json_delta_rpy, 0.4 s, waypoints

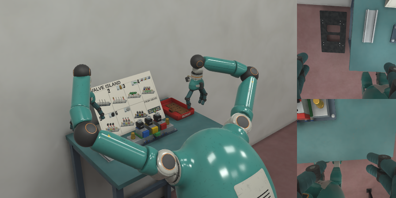R 375 -232 197, 1 1 -100, -3 -100 -1, 69, tips 0 -44 146, 12 43 147, -12 42 147. L 470 346 261, 0 0 -100, 0 -100 0, 126, tips 0 75 145, 12 -74 147, -12 -74 147. Base. Camera -750 920 1007, 72 -54 -44, -61 -79 -3

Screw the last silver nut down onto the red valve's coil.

{"right": {"position": {"x": -28.9, "y": -25.7, "z": 6.9}, "rotation": {"roll": -0.2, "pitch": 0.7, "yaw": 0.5}, "thumb": {"thumb_x": 0.0, "thumb_y": -0.1, "thumb_z": 0.0}, "index": {"index_x": 0.0, "index_y": 0.2, "index_z": 0.2}, "middle": {"middle_x": 0.0, "middle_y": 0.4, "middle_z": 0.0}}, "left": {"position": {"x": 0.3, "y": -0.2, "z": -0.6}, "rotation": {"roll": 0.0, "pitch": -0.1, "yaw": 0.0}}, "base": {"forward": -0.6, "left": 0.2, "turn_left": 0.0}}
